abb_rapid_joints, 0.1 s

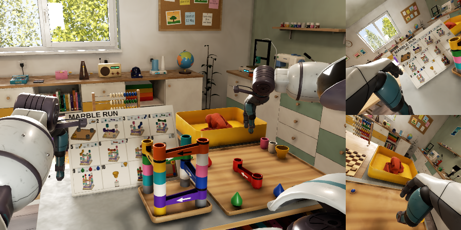R joints 148 52 -106 99 66 -85 84, 843 -329 168, 0 0 -100, 81 -59 0, 44, tips 21 26 153, 34 90 154, 9 90 154. L joints 116 74 -62 101 81 -60 12, 807 445 205, 20 -6 -98, -94 26 -21, 119, tips 22 14 152, 30 -130 154, 6 -130 154. Torso joints 272. Camera -97 578 604, 83 -47 -29, -49 -87 1
T_ROB_R: MoveAbsJ [147.9,52.1,-105.5,99.4,66.4,-84.9,83.7], vmax, fine, tool0;
T_ROB_R: g_MoveTo 43.9;
T_ROB_R: Set_thumb [21.2,26.1,152.8];
T_ROB_R: Set_index [33.9,90.3,154.4];
T_ROB_R: Set_middle [9.1,90.3,154.3];
T_ROB_L: MoveAbsJ [115.6,73.6,-62.0,100.6,80.7,-59.5,12.1], vmax, fine, tool0;
T_ROB_L: g_MoveTo 119.0;
T_ROB_L: Set_thumb [21.5,13.6,151.9];
T_ROB_L: Set_index [29.9,-129.6,153.6];
T_ROB_L: Set_middle [5.8,-130.1,154.5];
Set_torso [271.7];

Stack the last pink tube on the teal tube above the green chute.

T_ROB_R: MoveAbsJ [146.5,53.7,-106.9,94.4,64.5,-81.9,81.9], vmax, fine, tool0;
T_ROB_R: g_MoveTo 44.0;
T_ROB_R: Set_thumb [21.3,25.8,152.8];
T_ROB_R: Set_index [33.8,90.4,154.3];
T_ROB_R: Set_middle [9.1,90.4,154.2];
T_ROB_L: MoveAbsJ [115.7,73.6,-62.0,100.5,80.8,-59.6,12.0], vmax, fine, tool0;
